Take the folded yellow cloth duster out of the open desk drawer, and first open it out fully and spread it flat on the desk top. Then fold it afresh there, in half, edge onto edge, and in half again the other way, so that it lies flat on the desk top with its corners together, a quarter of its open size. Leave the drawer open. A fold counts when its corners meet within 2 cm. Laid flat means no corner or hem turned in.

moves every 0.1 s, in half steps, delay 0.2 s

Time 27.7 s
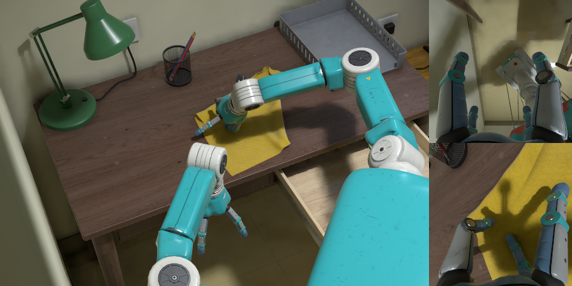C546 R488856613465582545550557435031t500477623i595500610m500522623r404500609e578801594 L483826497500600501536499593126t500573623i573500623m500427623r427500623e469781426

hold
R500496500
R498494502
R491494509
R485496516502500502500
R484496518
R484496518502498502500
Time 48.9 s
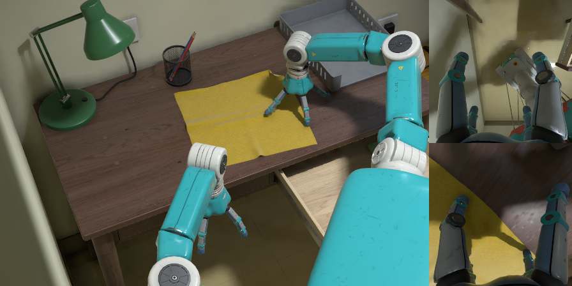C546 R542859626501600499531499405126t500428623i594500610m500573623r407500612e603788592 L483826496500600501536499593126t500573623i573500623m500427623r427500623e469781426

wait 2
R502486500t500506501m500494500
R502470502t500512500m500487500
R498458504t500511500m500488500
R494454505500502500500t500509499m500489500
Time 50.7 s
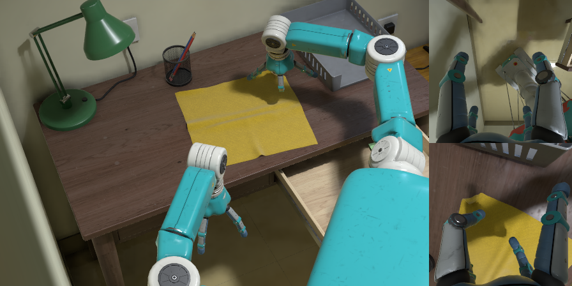C546 R530843640508596527491528404056t500459624i595500610m500529624r407500611e591792594 L483826497500600501536499593126t500573623i573500623m500427623r427500623e469781426

R490502539516518498500t500503499i501500499m500496499
R492504539516518498500t500504498i500500499m500491497r498500498
R492504539516520498500t500503500i501500499m500499500r497500497
R492508537516522500500t500505499m500497499
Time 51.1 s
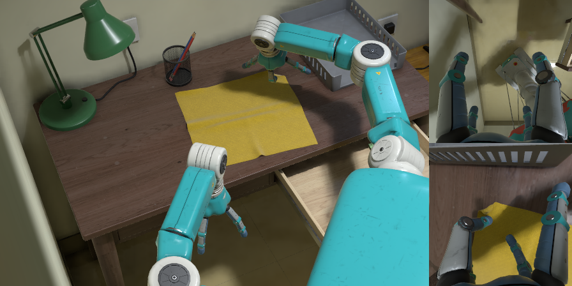C546 R527843648514592535478538410036t500473623i595500610m500523623r407500611e583796594 L483826497500600501536499593126t500573623i573500623m500427623r427500623e469781426

R493518531512516501500t500507498i500500499m500494497r499500499
R496524524508508499500t500501501i503500497m500503501r496500497
R499526514t500501500i502500498m500499500
R500526504t500499502i504500496m500506503
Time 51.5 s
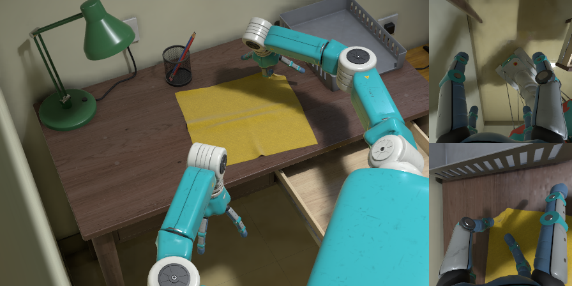C546 R525846657521588543465548420026t500478622i593500611m500517621r408500612e574800594 L483826497500600501536499593126t500573623i573500623m500427623r427500623e469781426

R502524500i503500497
R502520500m500504501
Rr498500498
R502500498
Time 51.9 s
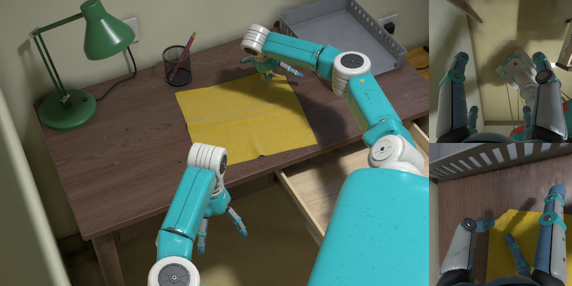C546 R525852659522587544464549421027t500478623i592500612m500519623r406500610e572803593 L483826497500600501536499593126t500573623i573500623m500427623r427500623e469781426

Rr498500498
hold
R502498500
R502500500
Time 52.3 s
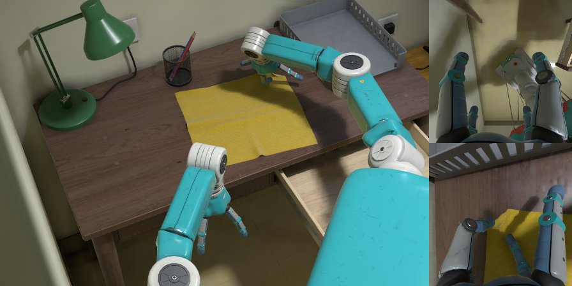C546 R525854659522587545464550421030t500478623i592500612m500522623r406500610e572804593 L483826497500600501536499593126t500573623i573500623m500427623r427500623e469781426

R502504500
R500506500
R500506498
R502504498
R502504500
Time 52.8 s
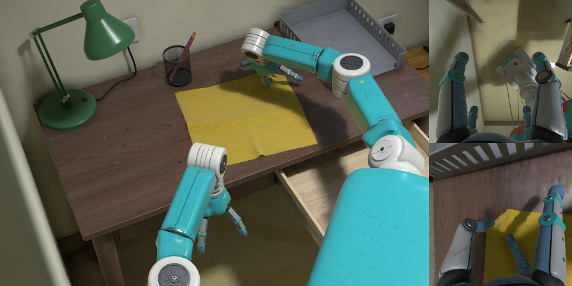C546 R525855659522587544464549421030t500478623i592500612m500522623r406500610e572804593 L483826497500600501536499593126t500573623i573500623m500427623r427500623e469781426

R502504500
R500506500
R502496500
hold
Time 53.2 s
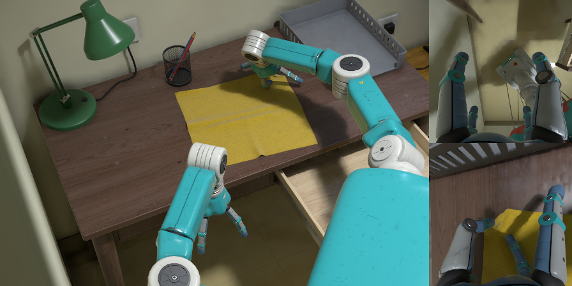C546 R525857659522587544464549421030t500478623i592500612m500522623r406500610e572805593 L483826497500600501536499593126t500573623i573500623m500427623r427500623e469781426

R502496500m500502501
hold
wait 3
R502496502502502502500
R502494504
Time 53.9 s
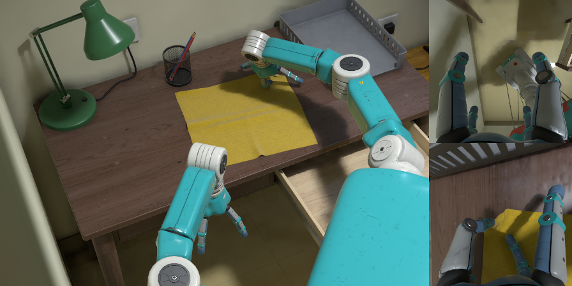C546 R525857659522587544464549421030t500478623i592500612m500521623r406500610e572805593 L483826497500600501536499593126t500573623i573500623m500427623r427500623e469781426

R507494509
R510496517
R510496519
R510496519
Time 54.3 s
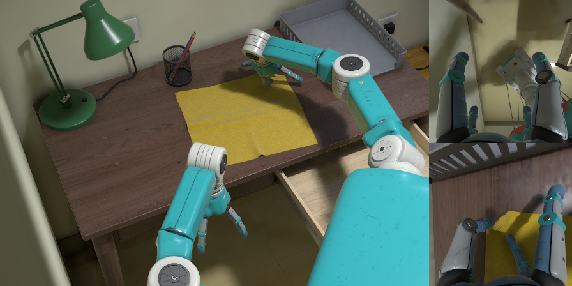C546 R525856661521587545463550422030t500478623i592500612m500522623r406500610e572805593 L483826497500600501536499593126t500573623i573500623m500427623r427500623e469781426

R512496519
R512498519
R510498519
R508496521
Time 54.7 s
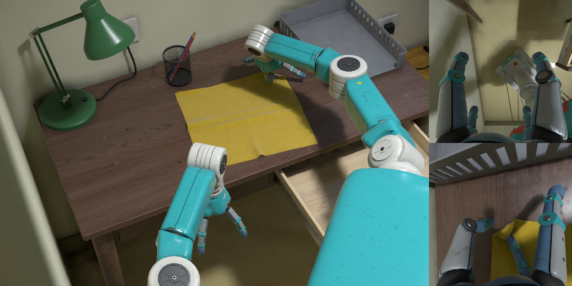C546 R528856665522587545463550422030t500478623i592500612m500522623r406500610e570805593 L483826497500600501536499593126t500573623i573500623m500427623r427500623e469781426

R510496523
R514496523
R512490523
R510482521
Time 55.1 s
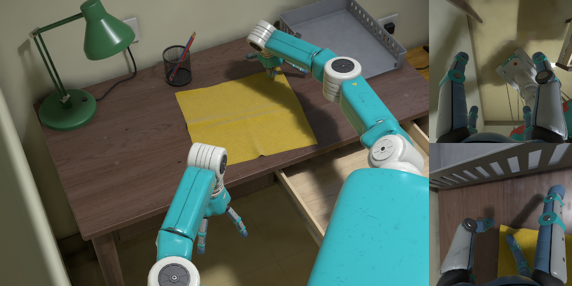C546 R530856670522587545463550422030t500478623i592500612m500522623r406500610e566805592 L483826497500600501536499593126t500573623i573500623m500427623r427500623e469781426

R505474512
R504468504
R504464502
R502464500
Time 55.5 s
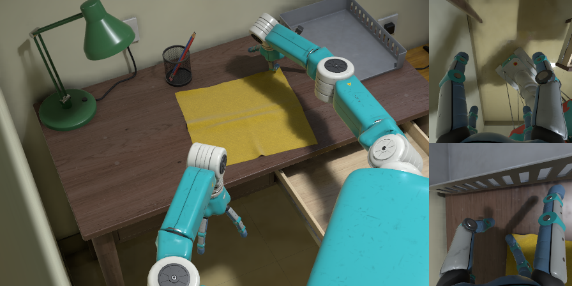C546 R531852674521587545463550422030t500478623i592500612m500522623r406500610e561804590 L483826497500600501536499593126t500573623i573500623m500427623r427500623e469781426

R502464500
R502468500
R502478500
hold
